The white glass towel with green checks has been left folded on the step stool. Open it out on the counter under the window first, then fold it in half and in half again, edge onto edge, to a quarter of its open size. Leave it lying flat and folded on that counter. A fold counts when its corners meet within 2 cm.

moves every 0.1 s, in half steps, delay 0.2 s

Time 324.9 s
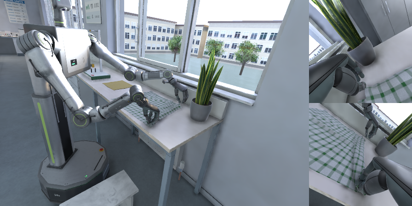C524 R501626457500600500579500561000t511556645i525556648m505569650r485557645l467560630e408610430 L564616528519597486420524556009t518457648i525429649m505432649r485432645l467430630e453578572

L499498492t500496500i500505500m500505500r500504500l500503500
L498498493i500505500m500503500
Li500505500
L497502497t501490497i500505498m500502499
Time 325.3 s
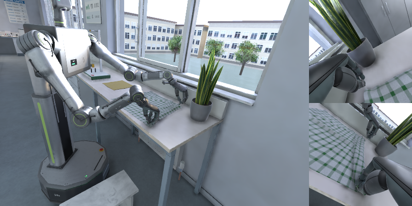C524 R501626457500600500579500561000t511556645i525556648m505569650r485557645l467560630e408610430 L565616526521597486421525555000t518451648i525434649m505438649r485438645l467436630e453578571

L497508500t502482493i500508496m500504498
L496514502t502481493i499508496m500505498
L495520503t502483493
L493522505t501491497i499506498m501502499
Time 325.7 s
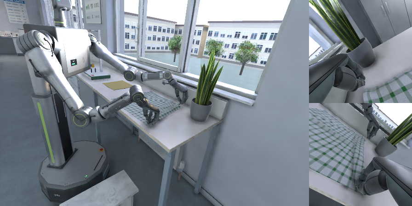C524 R501626457500600500579500561000t511556645i525556648m505569650r485557645l467560630e408610430 L565617525521597486421525555000t518448648i525437649m505440649r485439645l467436630e453578571

L492524506t500500499i500501500m501500500
L492524506
L492522506
L492520506
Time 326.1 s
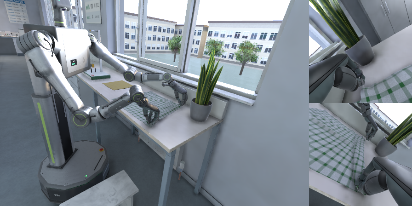C524 R501626457500600500579500561000t511555645i525556648m505569650r485557645l467560630e408610430 L564621526521597486421525555000t518447647i525435649m505440649r485439645l467436630e452579571

L493514505t500497499i500502499
L495508503t501490497i500505498m500503499r500504500l500504500
Lt503475490i499513495m500506497
Lt505462481i498520491m501510495
